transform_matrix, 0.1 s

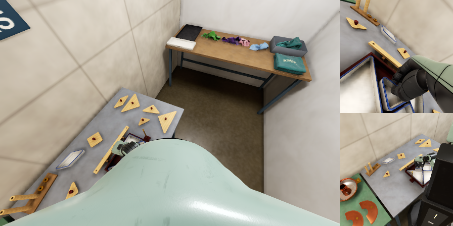R 279 301 878, 4 0 -100, 39 92 1, 0, tips 19 48 148, 30 64 149, 8 64 149, -13 51 67. Base. Camera 99 -1 1666, 54 -1 -84, -1 -100 0
matrix: -0.920 0.391 0.039 0.279 0.391 0.920 -0.001 0.301 -0.036 0.014 -0.999 0.878; gripper: 0.000; thumb: 0.019 0.048 0.148; index: 0.030 0.064 0.149; middle: 0.008 0.064 0.149; ring: -0.013 0.051 0.067
base: 0.000 0.000 0.000

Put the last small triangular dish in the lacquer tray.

matrix: -0.920 0.391 0.039 0.279 0.391 0.920 0.000 0.301 -0.036 0.015 -0.999 0.871; thumb: 0.023 0.078 0.133; index: 0.027 0.049 0.143; middle: 0.007 0.049 0.141; ring: -0.013 0.051 0.068
